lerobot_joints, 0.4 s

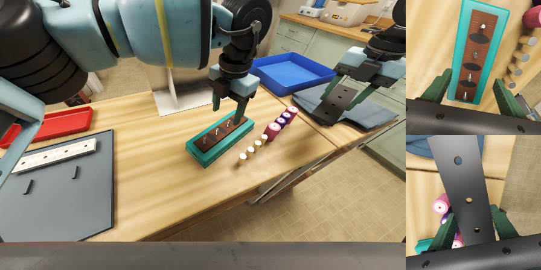R joints 139 58 -91 89 99 -103 -100, 540 -389 146, 0 0 -100, -75 -66 0, 55. L joints 140 -1 -96 73 -71 90 24, 511 -67 121, 0 0 -100, -75 -66 0, 69. Torso joints 330. Base. Head 0 51. Camera 215 0 385, 63 0 -77, 0 -100 0
{"right_j1.pos": 138.6, "right_j2.pos": 58.2, "right_j3.pos": -90.6, "right_j4.pos": 88.6, "right_j5.pos": 98.6, "right_j6.pos": -103.2, "right_j7.pos": -100.0, "right_grip.pos": 50, "left_j1.pos": 140.3, "left_j2.pos": -0.8, "left_j3.pos": -95.9, "left_j4.pos": 73.0, "left_j5.pos": -70.9, "left_j6.pos": 89.8, "left_j7.pos": 24.4, "left_grip.pos": 63, "t1.pos": 329.5, "forward.pos": 0.0, "left.pos": 0.0, "turn_left.pos": 0.0, "pan.pos": 0.0, "tilt.pos": 50.7}

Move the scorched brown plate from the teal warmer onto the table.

{"right_j1.pos": 138.6, "right_j2.pos": 58.2, "right_j3.pos": -90.6, "right_j4.pos": 88.6, "right_j5.pos": 98.6, "right_j6.pos": -103.3, "right_j7.pos": -99.9, "right_grip.pos": 41, "left_j1.pos": 136.0, "left_j2.pos": -0.1, "left_j3.pos": -98.7, "left_j4.pos": 75.5, "left_j5.pos": -74.4, "left_j6.pos": 85.4, "left_j7.pos": 25.6, "left_grip.pos": 58, "t1.pos": 329.5, "forward.pos": 0.0, "left.pos": 0.0, "turn_left.pos": 0.0, "pan.pos": 0.0, "tilt.pos": 50.7}
